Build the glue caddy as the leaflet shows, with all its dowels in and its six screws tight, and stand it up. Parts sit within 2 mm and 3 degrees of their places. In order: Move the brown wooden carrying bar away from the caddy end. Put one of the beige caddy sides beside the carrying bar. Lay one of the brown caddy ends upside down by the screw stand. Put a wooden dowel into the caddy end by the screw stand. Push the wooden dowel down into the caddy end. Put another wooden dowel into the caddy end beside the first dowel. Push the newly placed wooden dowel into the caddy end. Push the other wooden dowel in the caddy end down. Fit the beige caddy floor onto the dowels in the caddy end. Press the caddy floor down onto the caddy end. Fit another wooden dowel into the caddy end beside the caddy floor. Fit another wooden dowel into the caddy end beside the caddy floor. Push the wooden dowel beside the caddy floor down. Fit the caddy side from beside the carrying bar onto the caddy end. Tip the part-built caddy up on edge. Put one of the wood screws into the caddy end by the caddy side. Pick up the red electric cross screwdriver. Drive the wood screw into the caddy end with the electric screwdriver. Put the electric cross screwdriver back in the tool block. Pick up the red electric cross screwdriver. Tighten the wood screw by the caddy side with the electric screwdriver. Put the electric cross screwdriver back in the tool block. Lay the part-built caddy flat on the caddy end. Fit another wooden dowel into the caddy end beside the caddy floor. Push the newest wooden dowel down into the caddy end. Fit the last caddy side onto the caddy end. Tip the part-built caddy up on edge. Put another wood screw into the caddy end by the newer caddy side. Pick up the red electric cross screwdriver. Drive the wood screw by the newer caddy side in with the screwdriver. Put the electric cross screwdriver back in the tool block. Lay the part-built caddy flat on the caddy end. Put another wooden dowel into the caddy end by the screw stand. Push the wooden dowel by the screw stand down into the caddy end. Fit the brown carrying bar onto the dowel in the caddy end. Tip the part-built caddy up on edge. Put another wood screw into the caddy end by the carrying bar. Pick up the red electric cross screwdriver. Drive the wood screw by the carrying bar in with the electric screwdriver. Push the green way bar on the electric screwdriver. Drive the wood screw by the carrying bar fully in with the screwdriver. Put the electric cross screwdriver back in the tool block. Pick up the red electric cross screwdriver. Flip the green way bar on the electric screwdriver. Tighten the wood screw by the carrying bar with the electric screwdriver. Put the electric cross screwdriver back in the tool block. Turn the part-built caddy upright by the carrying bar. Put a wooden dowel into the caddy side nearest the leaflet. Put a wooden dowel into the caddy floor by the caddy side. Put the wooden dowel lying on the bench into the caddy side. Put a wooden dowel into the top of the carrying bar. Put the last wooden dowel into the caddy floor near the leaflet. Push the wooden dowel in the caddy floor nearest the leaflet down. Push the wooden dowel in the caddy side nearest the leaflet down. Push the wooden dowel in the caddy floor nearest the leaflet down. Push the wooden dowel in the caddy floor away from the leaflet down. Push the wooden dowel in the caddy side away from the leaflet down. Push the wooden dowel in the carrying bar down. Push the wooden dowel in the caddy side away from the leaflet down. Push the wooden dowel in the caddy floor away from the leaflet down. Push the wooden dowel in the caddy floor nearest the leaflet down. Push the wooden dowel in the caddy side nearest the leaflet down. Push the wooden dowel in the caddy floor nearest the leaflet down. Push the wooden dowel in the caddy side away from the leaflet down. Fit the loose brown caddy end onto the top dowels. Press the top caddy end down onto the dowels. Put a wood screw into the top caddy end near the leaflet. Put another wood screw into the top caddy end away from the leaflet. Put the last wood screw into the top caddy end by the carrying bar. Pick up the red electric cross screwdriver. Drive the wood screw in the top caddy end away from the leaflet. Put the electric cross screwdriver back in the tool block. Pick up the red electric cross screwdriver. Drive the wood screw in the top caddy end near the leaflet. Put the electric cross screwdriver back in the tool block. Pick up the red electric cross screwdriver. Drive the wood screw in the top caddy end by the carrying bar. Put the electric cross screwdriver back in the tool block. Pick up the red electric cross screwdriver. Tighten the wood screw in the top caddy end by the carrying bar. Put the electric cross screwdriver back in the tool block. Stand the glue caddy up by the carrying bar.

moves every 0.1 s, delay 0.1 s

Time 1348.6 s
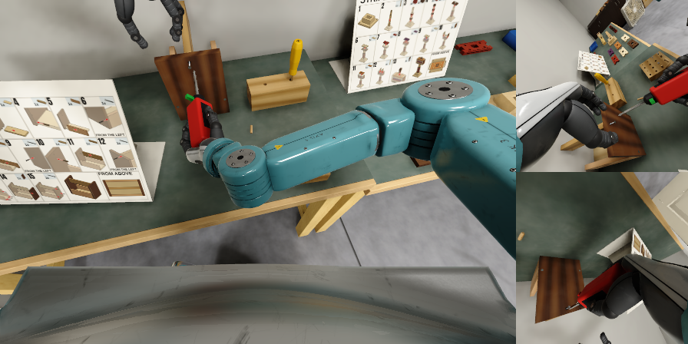C562 R470592328478500598431570484035t516521624i521571625m504572625e562563302 L453567358495600507411499454047t515485624i521423625m504422625e391523288 E500562

R496499499
hold
hold
Rt501535488
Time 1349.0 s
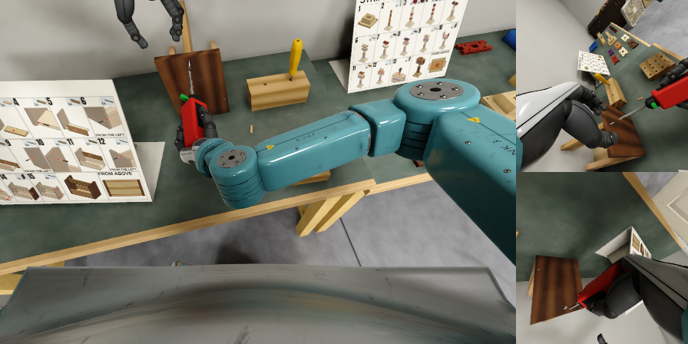C562 R468592328478500598431570484035t516521624i521571625m504572625e561563302 L453567358496600507411499454047t515485624i521423625m504422625e391523288 E500562

L500500499t500498500i500501500m500501500
L499502497500501499500
L498504493499503498500t500496500i500503500m500502500
L497506488498505496500t501495499m500501500
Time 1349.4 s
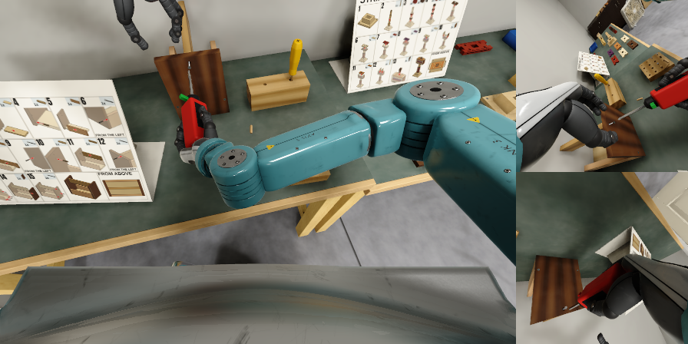C562 R468592328478500598431570484035t515521624i521571625m504572625e561563302 L452568357497600507410500456044t515483624i521424625m504423625e390524287 E500562

L497507485498506495500t501487498i499508499m500503500
L497508484498506494500t500498500i500503500m500504500
L499507484497506494500t500493499i500506499
L499508485497506495500t499502501i500501500m500501500
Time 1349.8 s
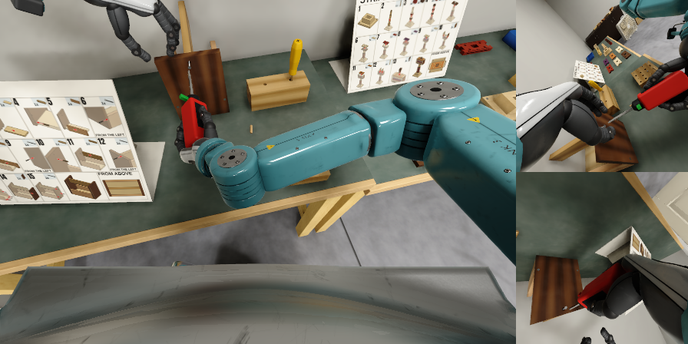C562 R468592328478500598431570484035t515521624i521571625m504572625e561563302 L452571350506600504407507464032t515475624i521430625m505427625e385528284 E500562

L499509485497506495500t500499501i500503501m500504501
L497509485497506494500t500500501i500501501
L496509485497507494500t500497500i500504500m500505500
L497509485498507495500t500496499i500504499m500502499
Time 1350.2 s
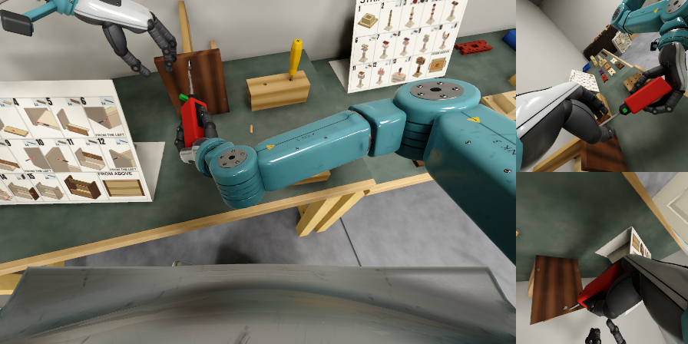C562 R468592328478500598431570484035t515521624i521571625m504572625e561563302 L451574343514599498405513473027t515474624i521433626m505431626e382533281 E500562

L499509487498506495500t501488497i500509497m500504498
L502511490498504496500t500499500i500501500m500502500
L504513495t500496499i500502500m500502500e500503500
L505512498t501487496i499509498m500505499
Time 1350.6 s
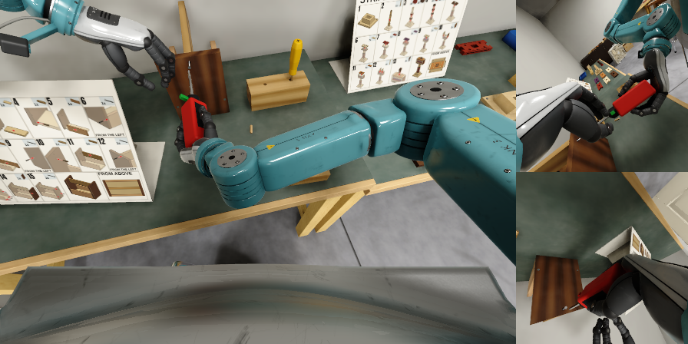C562 R468592328478500598431570484035t515521624i521571625m504572625e561563302 L451579339519598495404518478017t516468623i521437625m505434625e381535279 E500562

L505510500t500501500i500499500m499500500
L504508500t499507502i500495501m500500501
L503505500
hold
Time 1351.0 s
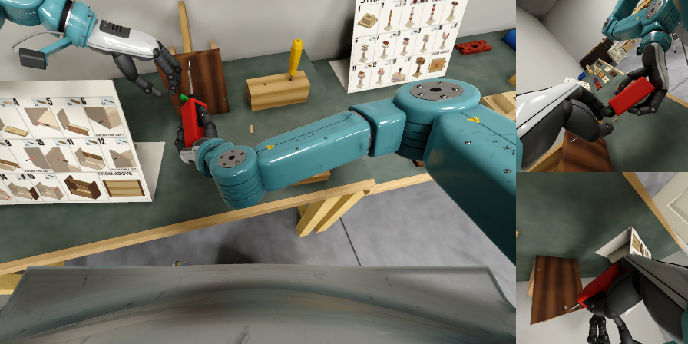C562 R468592328478500598431570484035t515521624i521571625m504572625e561563302 L453582339519598495404518478017t515468623i521437625m504435625e381536280 E500562

hold
hold
L502503501
L503505501
L504505501
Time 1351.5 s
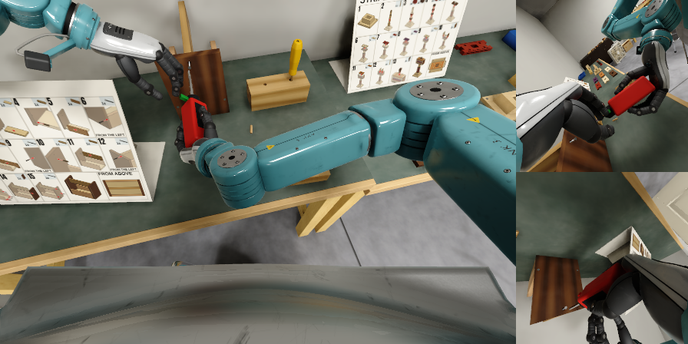C562 R468592328478500598431570484035t515521624i521571625m504572625e561563302 L454584339519598495404517478021t515471624i521436625m505436625e382537280 E500562

L504504501
L503504501
L503504501
L503504501
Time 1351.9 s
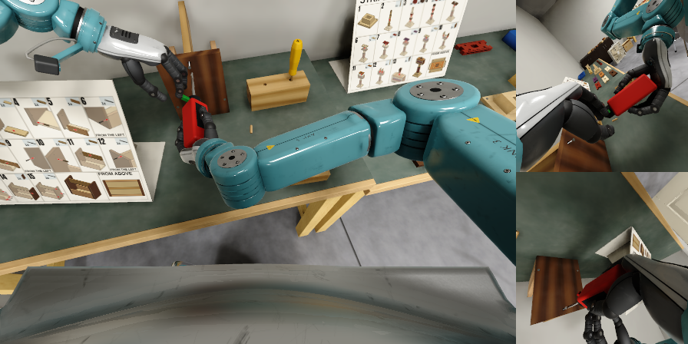C562 R468593328478501598431570484035t515521624i521571625m504572626e561563302 L455585340519598495404518478020t515471624i521437625m505436625e383538281 E500562

L502504501i501498501
Li501497501
L501501500i501496501
Li500498501
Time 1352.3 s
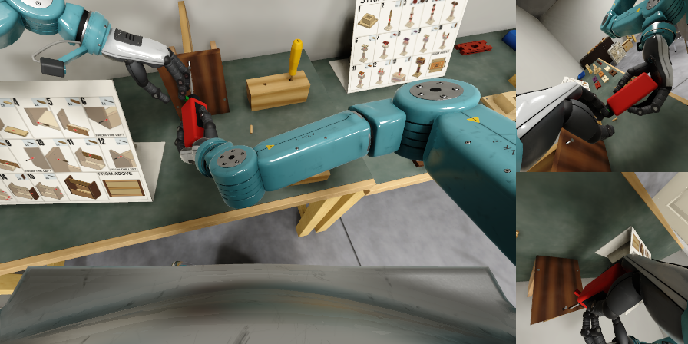C562 R468592328478500598431570484035t515521624i521571625m504572626e561563302 L456586340519598495404517478020t515471624i521436625m505436625e383538282 E500562

hold
L500499500t500503500i500495501m500497500
L497496500i500494500
L495491501
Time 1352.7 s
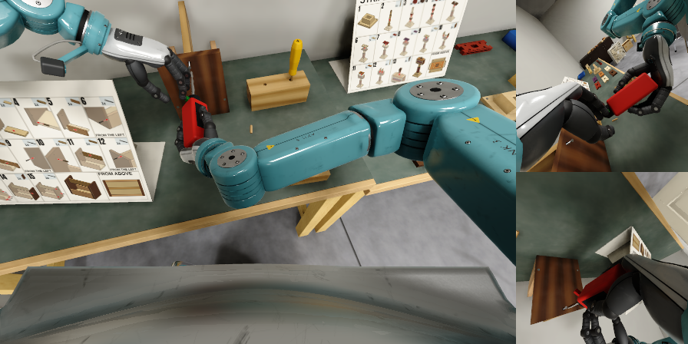C562 R468592328478500598431570484035t515521624i521571625m504572626e561563302 L456586340519598495404517478024t515473624i521434626m505434625e383538282 E500562

L495489505502500502500t501504500i500495500m500496500
L497489511505500503500t501502500i500499500m500497500
L501491517506500504500t500504500i500498500m500496500
L504492522507499506500i500499500
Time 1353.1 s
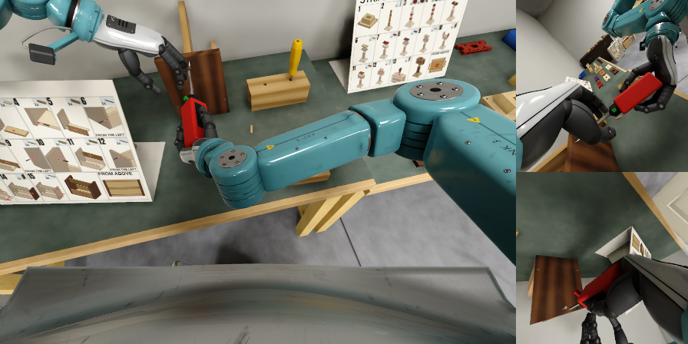C562 R468592328478500598431570484035t515521624i521571625m504572626e561563302 L454581345515599501403515479032t515476624i521429626m504430625e384536283 E500562

L505494525508499506500t500504500i500498500m500497500e512490513
Rt503535488m500486495 L504495526509499506500
L503495526509499506500t500503500i500498500m500497500
L502494525508499506500i500498500
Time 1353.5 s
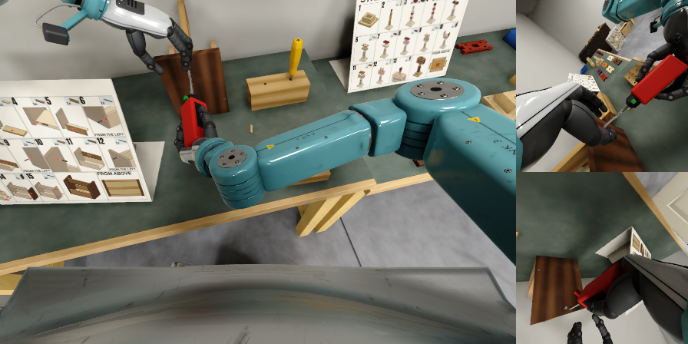C562 R468592328478500598431570484035t515521624i521571625m504572625e561563302 L456578356506599513403509479039t515480624i521427626m504426625e390532288 E500562

L503495523508499506500t500503501i500497500m500497500
L504497523508499506500t500502501
L502501524506499504500t500501500
L500504525505500503500
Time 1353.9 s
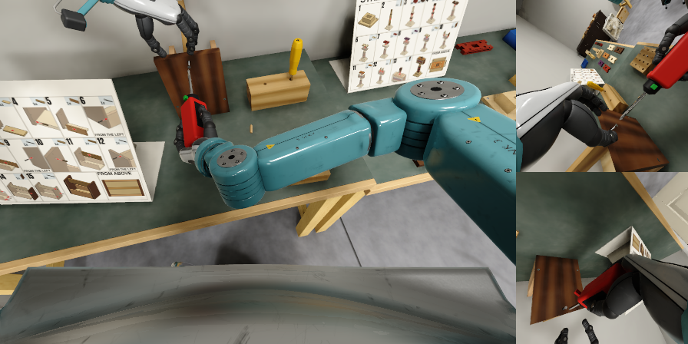C562 R468592328478500598431570484035t515521624i521571625m503572625e561563302 L457577366499597523402504479044t515483625i521424626m504424626e394530292 E500562

L500506526504500502500e518501512
L500506526504500502500
L500507524504499503500
L499510522503499503500
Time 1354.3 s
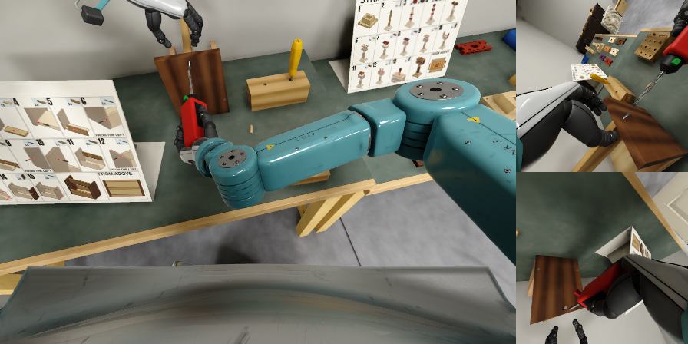C562 R468592328478500598431570484035t515521624i521571625m503572625e561563302 L456580377496596528402502479044t515483624i521424626m504423626e402532297 E500562

L499514518
L499519512
L499519507501500500500
L500516504
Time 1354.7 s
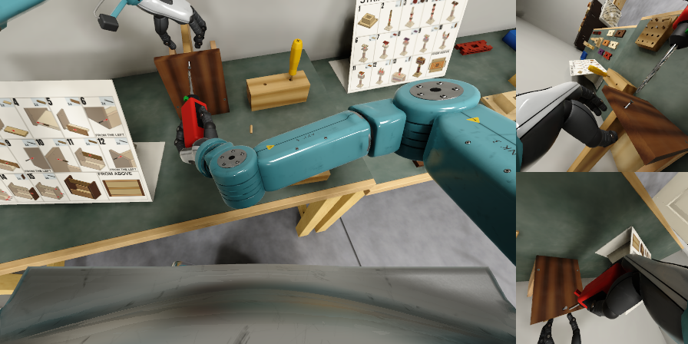C562 R468592328478500598431570484035t515521624i521571625m503572625e561563302 L456588384494595530402500478044t515483624i521424626m504423626e410537301 E500562

L501511502
L501507501
L501503500
hold
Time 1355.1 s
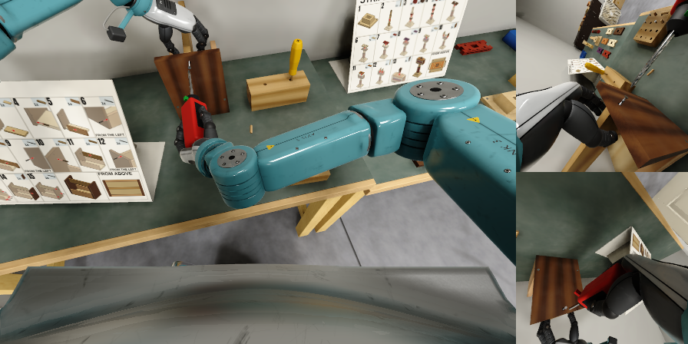C562 R468592328478500598431570484035t515521624i521571625m503572625e561563302 L456591385494595530402500478044t515483624i521424626m504423626e411539302 E500562

hold
Lt500497500i500504500m500503500
Lt500491500i500510500m500509500
Lt500495499i500504499m500502499
Lt502480496i499513497m500507498
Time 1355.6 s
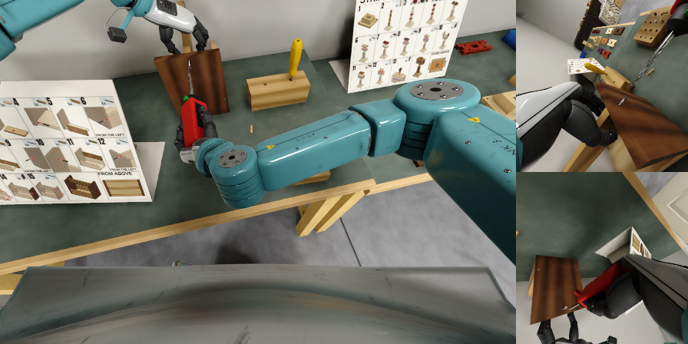C562 R468592328478500598431570484035t515521624i521571625m503572625e561563302 L456591385494595530402500478033t515477624i521430626m504429626e411539302 E500562

Lt500498500i500505500m500504500
Lt500500501i500503501
L500500500t499507502m500503501
Lt501487496i499509497m500504498
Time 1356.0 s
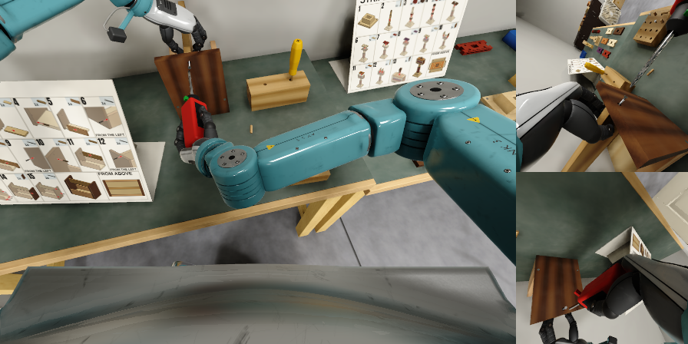C562 R468592328478500598431570484035t515521624i521571625m503572625e561563302 L456591385494595530402500478023t515472624i521436626m504433625e411539302 E500562

Lt503470489i499519493m500509496
Lt500497500i500499500m500503500
Lt500504502m500497502
Lt501486496i500510497m500502500
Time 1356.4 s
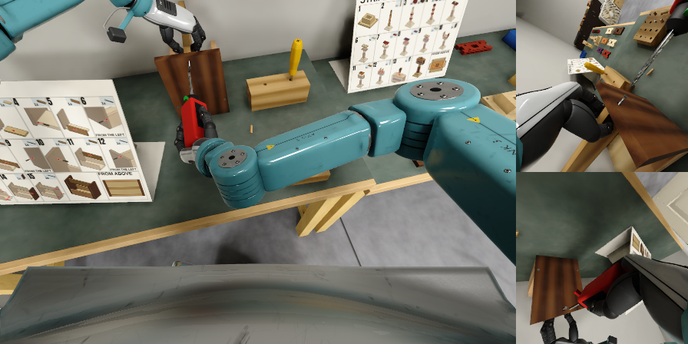C562 R468592328478500598431570484035t515521624i521571625m503572625e561563302 L456591385494595530402500478014t516467623i521439625m504438624e411539302 E500562

Lt504468485i499522491m500509496
Lt506458476i499528486m500514494
hold
Lt506459476i499530485m501514494
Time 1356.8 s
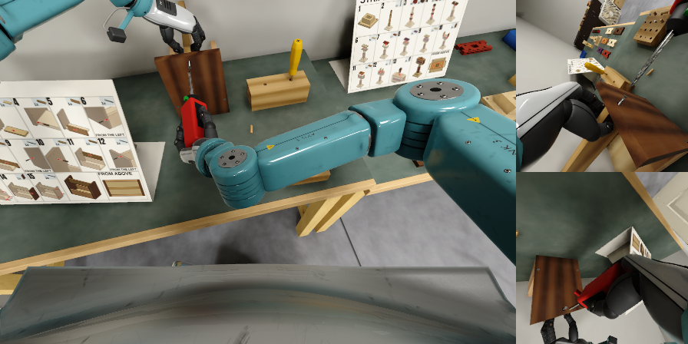C562 R468592328478500598431570484035t515521624i521571625m503572625e561563302 L456591385494595530402500478011t515465623i520439624m504438624e411539302 E500562

L500500500
L500502500
L500503499
L500505499
hold
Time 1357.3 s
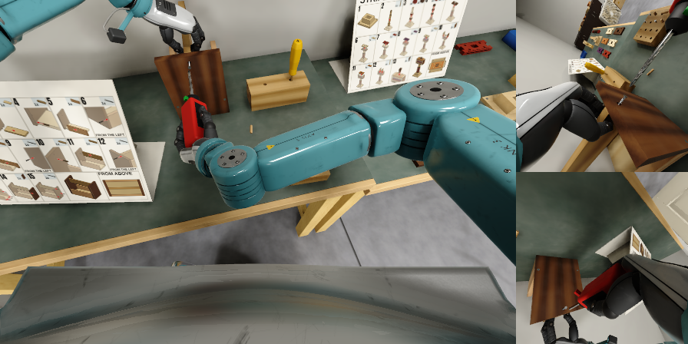C562 R468592328478500598431570484035t515521624i521571625m503572625e561563302 L456591385494595531402501478011t515465623i521440625m505439624e410540302 E500562

hold
R500500503
R499500505499500500500
R499500507
R500500506499499500500
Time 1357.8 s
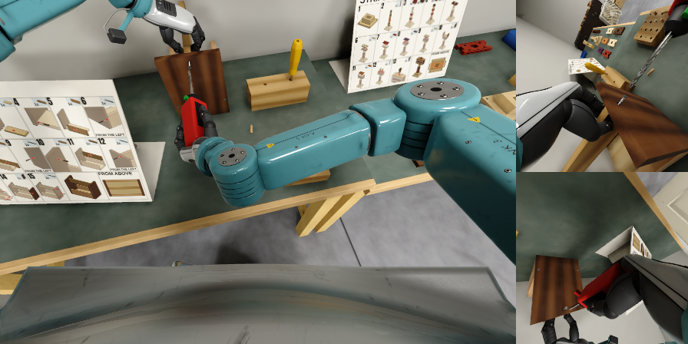C562 R468593330478501598431570484035t515521624i521571625m503572625e561563303 L456591385494595531402501478011t515465623i521440625m505439624e410540302 E500562

R500501505
R500501505499500499500
R499501504
R499500503
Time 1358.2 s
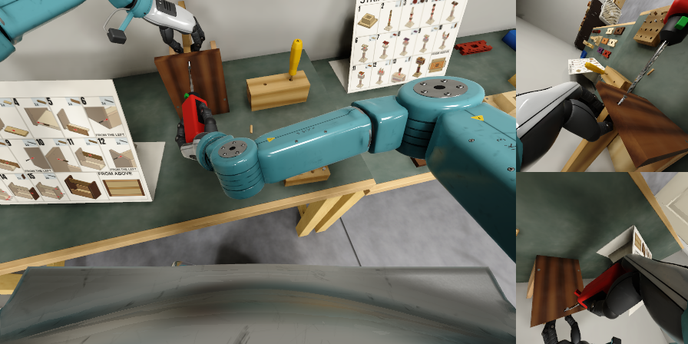C562 R468593332478502597431571483035t515521624i521571625m503572625e562562303 L456591385494595531402501478011t515465623i521440625m505439624e410540302 E500562

hold
hold
R500500501
R500500502
R499500503
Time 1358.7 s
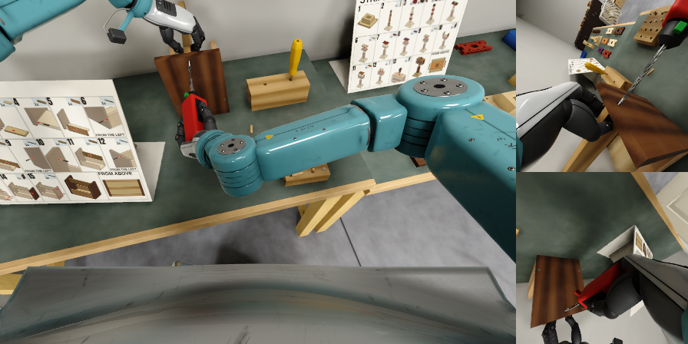C562 R468593332478502597431571483035t515521624i521571625m503572625e561562303 L456591385494595531402501478011t515465623i521440625m505439624e410540302 E500562

R499500504
R498500504
R498499504
R499499505
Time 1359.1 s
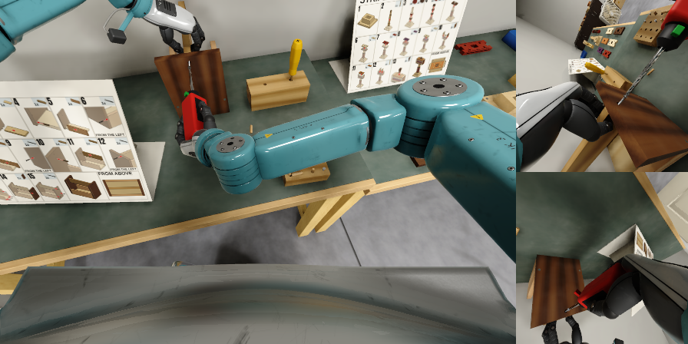C562 R467594333478502597431571483035t515521624i521571625m503572625e561562303 L456591385494595531402501478011t515465623i521439625m505439624e410540302 E500562

hold
hold
hold
hold
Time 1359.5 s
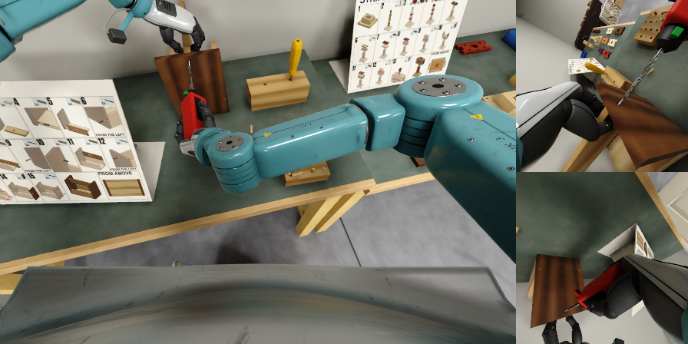C562 R467593334478502597431571483035t515521624i521571625m503572625e561562303 L456591385494595531402501478011t515465623i521439625m505439624e410540302 E500562

hold
hold
hold
hold
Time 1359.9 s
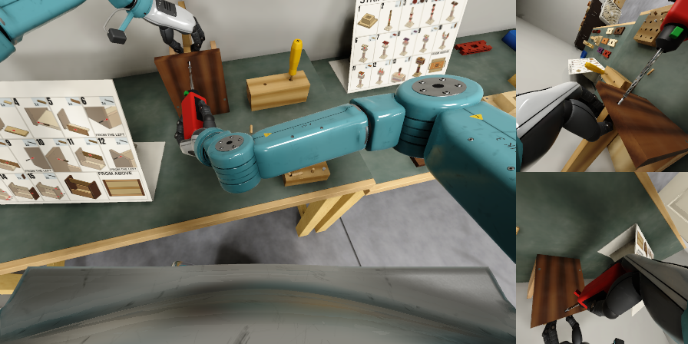C562 R467593334478502598431571483035t515521624i521571625m503572625e561562303 L456591385494595531402501478011t515465623i521439625m505439624e410540302 E500562

hold
R499499504t505540484i500472489m501484494
R499499506t505545480i499468487m501482493 L499505500
R499499507t506546480
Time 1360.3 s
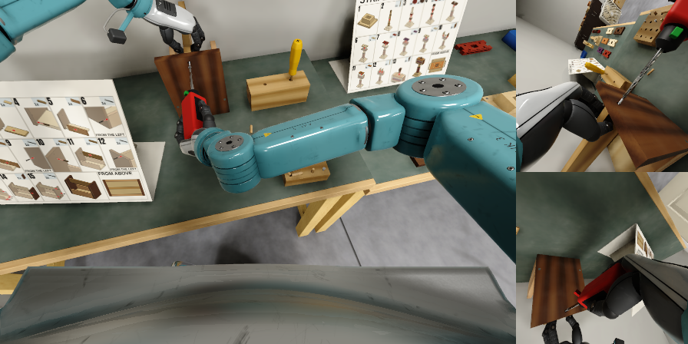C562 R467593334478502597431571483035t515521624i522571625m504572625e561562303 L456591385494595531402501478011t515465623i521439625m505439624e410540302 E500562

R499499508t506547479
R499499509i500468487
R499499510
R500499510
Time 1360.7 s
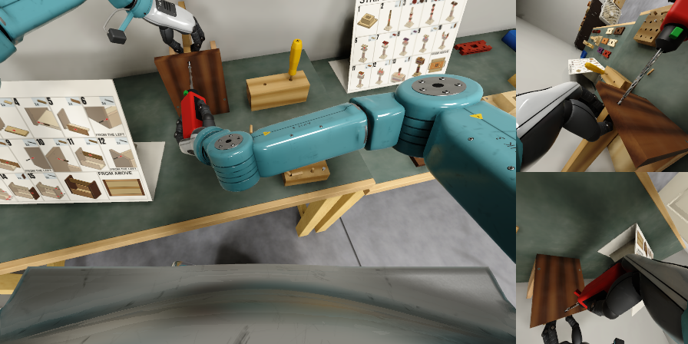C562 R467593334478502597431571483035t515521624i516571625m503571625e561562303 L456591385494595531402501478011t515465623i521439625m505439624e410540302 E500562

R500498511i504466486
hold
Rt504548478i502469488
hold
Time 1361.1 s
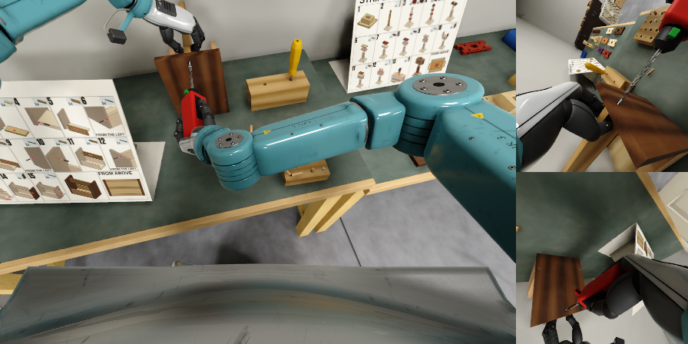C562 R467593335478502597431571483035t516521624i522571625m504571625e561561304 L456591385494595531402501478011t515465623i521439625m505438624e410540302 E500562

hold
hold
Rt509547478m500480493
hold
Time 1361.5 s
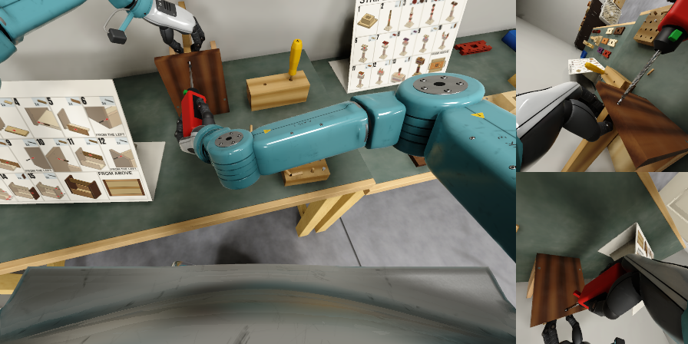C562 R467593335478502597432571482035t512522624i524571625m505573625e561561304 L456591385494595531402501478011t515465623i521439625m505438624e410540302 E500562

hold
Rt511547478i496469488
hold
hold
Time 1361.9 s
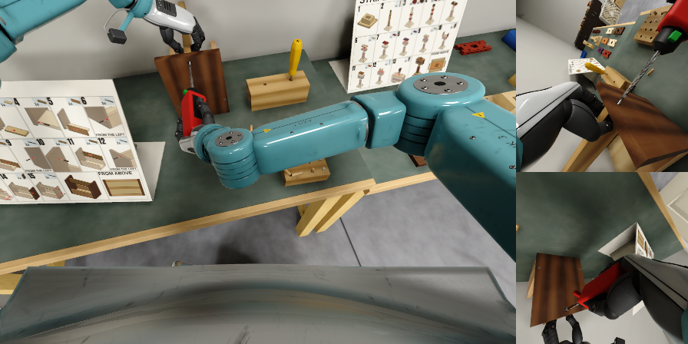C562 R467593335477502597432571482035t514522624i522571625m505573625e561561304 L456591385494595531402501478011t515465623i521439625m505438624e410540302 E500562

Lt507460477i499531484
hold
hold
hold
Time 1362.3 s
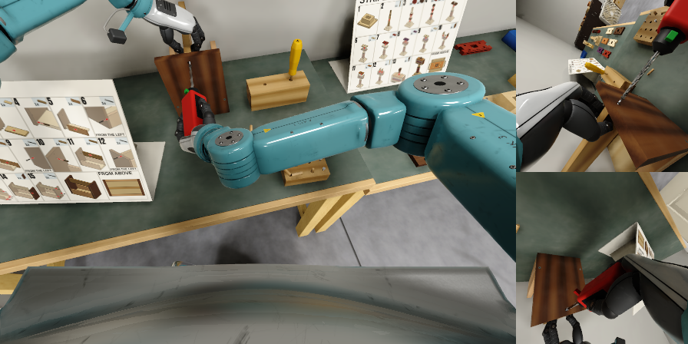C562 R467593335478502597432571483035t517522624i521571625m504571625e561561303 L456591385494595531402501478011t515465623i521439625m505439624e410540302 E500562

hold
hold
hold
hold
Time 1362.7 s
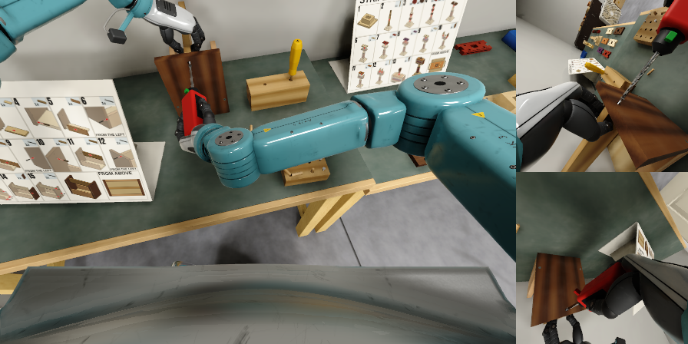C562 R467593335478502597432571483035t518522624i521572625m504571625e561561303 L456591385494595531402501478011t515465623i521439625m505439624e410540302 E500562

hold
hold
hold
hold
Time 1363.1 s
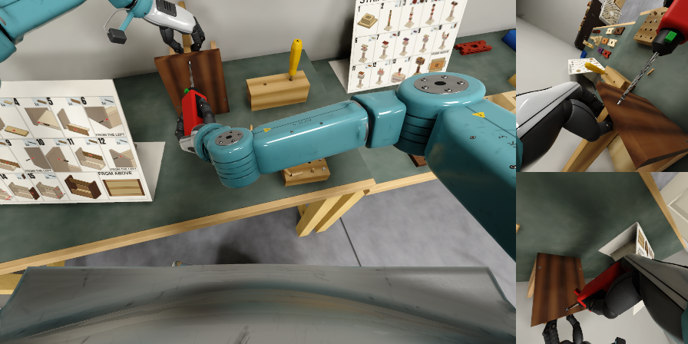C562 R467593335478502597432571483035t518522624i521572625m504571625e561561303 L456591385494595531402501478011t515465623i521439625m505439624e410540302 E500562

Rt504547478m500482493
hold
hold
hold
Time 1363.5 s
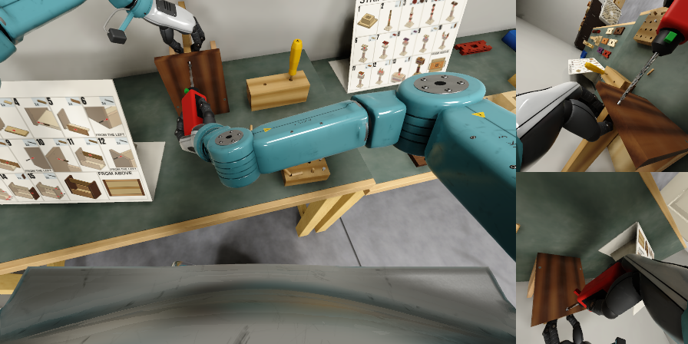C562 R467593335478502597432571483035t517522624i521571625m504571625e561561303 L456591385494595531402501478011t515465623i521439625m505439624e410540302 E500562

hold
hold
hold
hold
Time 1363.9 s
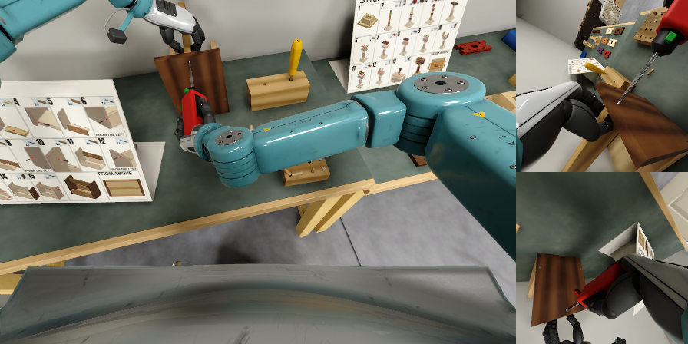C562 R467593336478502597432571483035t516522624i521571625m504571625e561561303 L456591385494595531402501478011t515465623i521439625m505439624e410540302 E500562

hold
hold
hold
hold
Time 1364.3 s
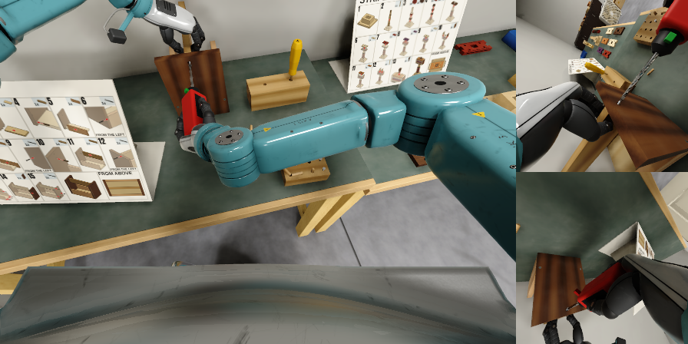C562 R467593336478502597432571483035t516522624i521571625m504571625e561561303 L456591385494595531402501478011t515465623i521439625m505439624e410540302 E500562

hold
L498505500
hold
R499500507 L497505500
